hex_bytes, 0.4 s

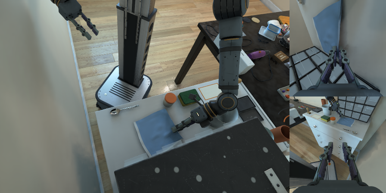R -172 471 551, 71 42 -56, -61 -1 -79, 29. L 219 622 189, -64 71 -28, 69 70 19, 4. Camera 1450, 11 87 47, 99 -13 0

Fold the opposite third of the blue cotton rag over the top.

801803803800800800B987FC7277BE7737C47D8F0D
